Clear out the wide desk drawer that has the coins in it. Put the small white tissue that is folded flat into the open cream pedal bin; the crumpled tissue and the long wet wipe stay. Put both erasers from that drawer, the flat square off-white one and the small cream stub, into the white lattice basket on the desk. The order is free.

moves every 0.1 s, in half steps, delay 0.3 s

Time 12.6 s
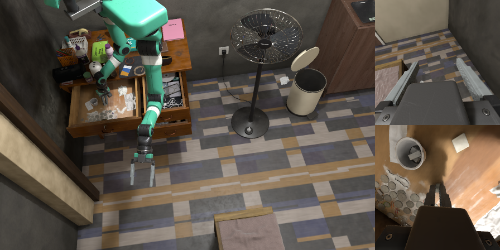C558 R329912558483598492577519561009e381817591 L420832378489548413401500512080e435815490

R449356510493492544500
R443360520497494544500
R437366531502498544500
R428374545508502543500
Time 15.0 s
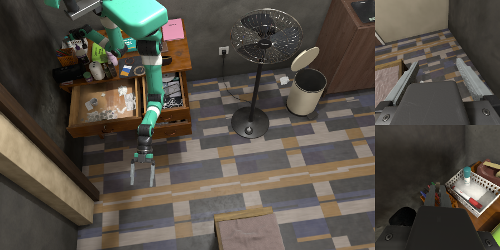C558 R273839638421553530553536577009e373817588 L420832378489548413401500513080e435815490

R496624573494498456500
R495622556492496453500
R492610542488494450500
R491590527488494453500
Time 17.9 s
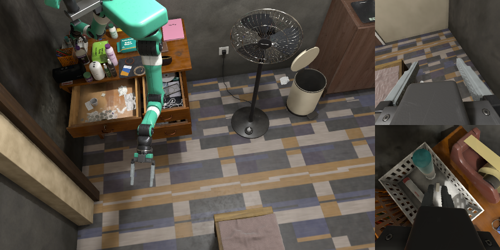C558 R271875666456586525561509578016e343806613 L420832378489548413401500512080e435815490

R507368434513504540500
R505376415509502536500
R505392397506500530500
R507412380502498526504
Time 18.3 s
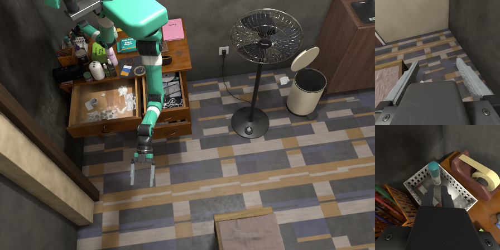C558 R272859661437570534561517578016e358814601 L420832378489548413401500512080e435815490

R514434370500496522500
R521456362495494518505
R527474357494490514500
R532490352492488511505
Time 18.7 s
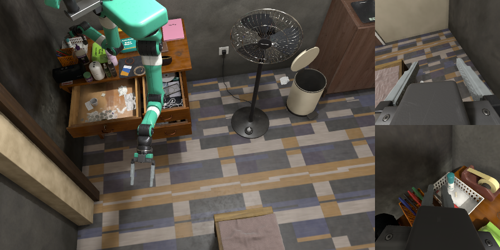C558 R273840646426556538558524578016e369817590 L420832378489548413401500512080e435815490

R537506350489484505500
R542518352487482502504
R546530359486480498500
R552538367484480495504
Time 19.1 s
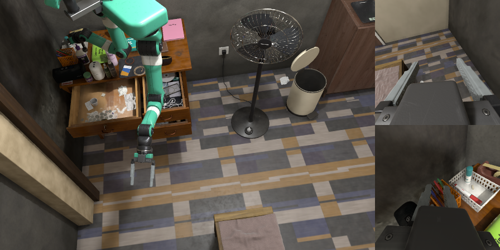C558 R277835623420550534553531579026e383817584 L420832378489548413401500512080e435815490

R561550371482478491500
R569558374480478487504
R576570375480476483500
R579576380479476481504
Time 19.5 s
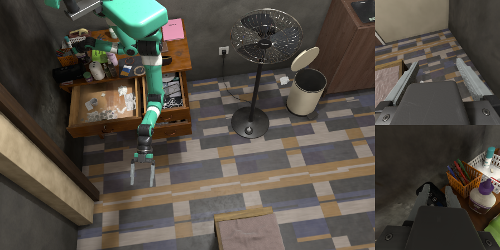C558 R284838601418552522545536581034e395815587 L420832378489548413401500512080e435815490

R581586388481476480500
R584594400482478478500
R588606416486480476500
R588614434491484473500
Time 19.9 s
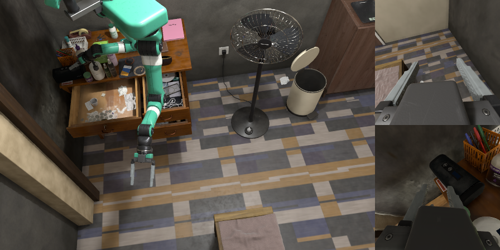C558 R295848581420560507538542582042e402812597 L420832378489548413401500512080e435815490

R582624459497490472500
R576632482504494471504
R565640505511500472500
R558642522519504475500
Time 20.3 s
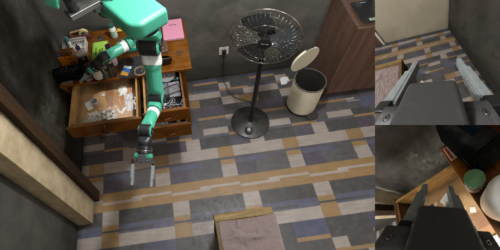C558 R309864566428569494535544583042e400810608 L420832378489548413401500512080e435815490

R546640539525506479497
R535634552530508483500
R520622557534510488500
R505606555538512490500
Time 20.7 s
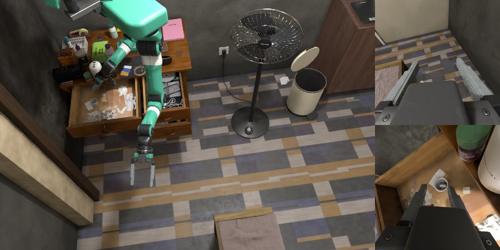C558 R320885565439579496540535585046e393812610 L420832378489548413401500512080e435815490

R495580545537510493500
R489558537531508496500
R489538528525506496500
R488524521520506499500
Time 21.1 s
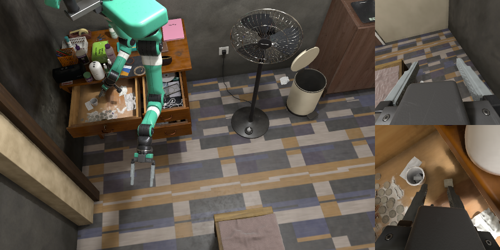C558 R324906574445582514546517587043e385815602 L420832378489548413401500512080e435815490

R493512513513504498500
hold
R499502503
hold
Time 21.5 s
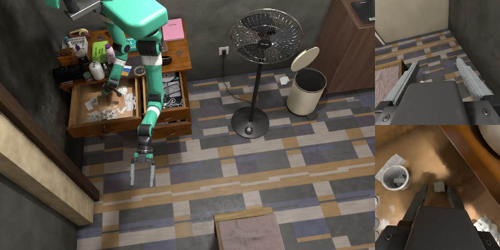C558 R322914579447580529550502586043e378817591 L420832378489548413401500512080e435815490

hold
hold
R500500500500500500474
R502500499
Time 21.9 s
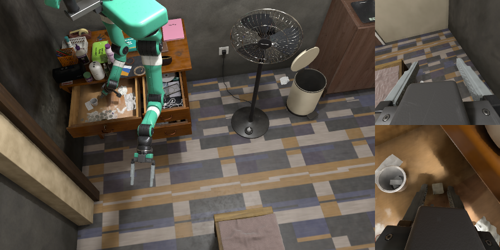C558 R321915580448579531551499586043e376818589 L420832378489548413401500512080e435815490

R505492493494498501500
R513478485485494501500
R515454468471490501500
R514428453463486503500
R500400437461484506500
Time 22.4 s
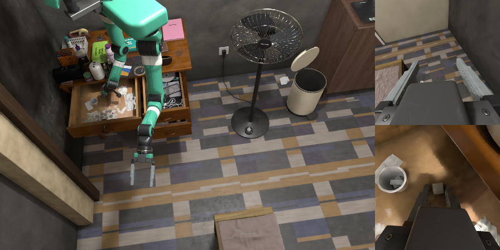C558 R322915580448580531551500586026e376817590 L420832378489548413401500512080e435815490

R484382428462484510500
R465374430466486512490
R452372439472488516500
R437374451478490520500
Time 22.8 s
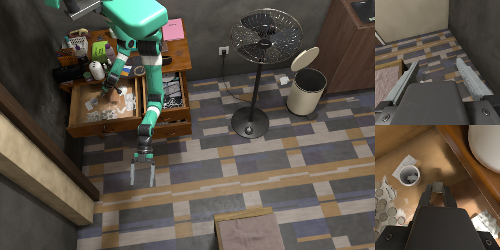C558 R324905573446583514545515588024e385815602 L420832378489548413401500512080e435815490

R426374463485492523500
R414376485492494524500
R409376510499498525500
R408386539505504524500
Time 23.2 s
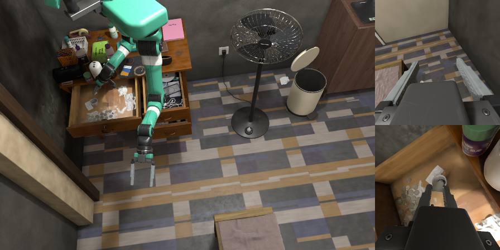C558 R317885563440580496537533587024e392813607 L420832378489548413401500512080e435815490

R410396562510508524500
R416408587513514522500
R420418604517516521500
R426426620521518519500
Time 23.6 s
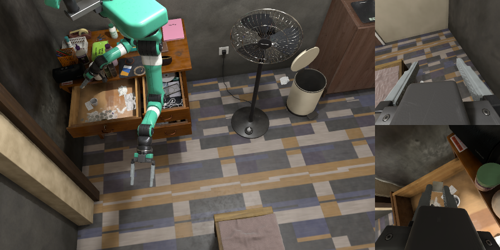C558 R304865562430571492531540587023e395813603 L420832378489548413401500513080e435815490

R429432627521520516500
R434436631523520515500
R437442634521522512500
R444448635521520510500
